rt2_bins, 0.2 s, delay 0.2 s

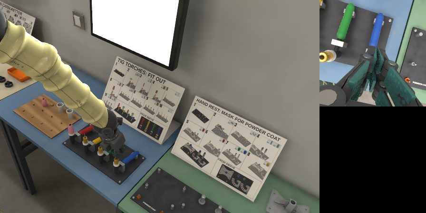R 579 -518 146, 31 0 -95, 0 -100 0, 2. Base. Camera 21 -1010 1026, 66 39 -64, 57 -81 10

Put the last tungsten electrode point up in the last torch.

0 128 128 127 128 128 128 215 128 128 128
